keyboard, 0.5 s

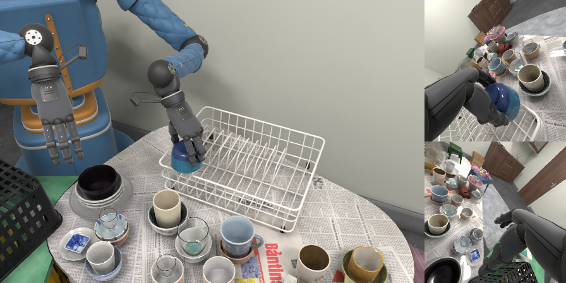R -317 569 664, 0 100 0, 36 0 -93, 96, tips 17 -13 122, 29 106 124, 6 107 125, -18 107 121. L -70 717 786, 3 100 3, -64 0 77, 72, tips 17 -3 124, 28 -91 125, 6 -92 125, -13 -42 57. Camera 900, 0 65 76, 100 0 0

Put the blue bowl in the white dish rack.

R> d1 L> d49 f5 w26 q3 x15
